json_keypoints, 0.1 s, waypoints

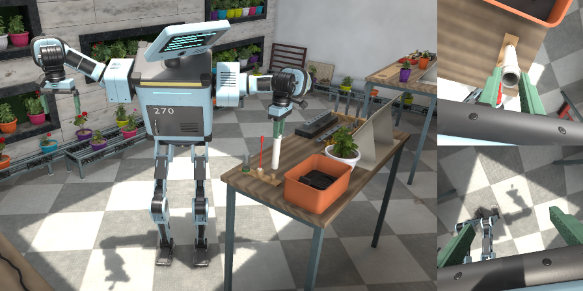R 418 -387 306, 0 0 -100, 0 -100 0, 110. L 417 444 227, 1 0 -100, 83 -56 1, 27. Base. Camera 1705 228 807, -90 -1 -44, -2 100 1
{"right": {"points": [417.7, -387.2, 426.2, 417.7, -322.2, 306.2, 417.7, -452.2, 306.2]}, "left": {"points": [415.8, 444.1, 347.4, 436.0, 430.6, 227.6, 397.4, 456.8, 227.2]}, "base": [0.0, 0.0, 0.000]}

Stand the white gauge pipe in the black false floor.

{"right": {"points": [417.6, -387.4, 426.2, 417.6, -322.3, 306.2, 417.6, -452.3, 306.2]}, "left": {"points": [463.7, 488.7, 401.8, 472.1, 483.0, 281.8, 455.7, 494.5, 281.8]}, "base": [0.1, -0.1, 0.000]}
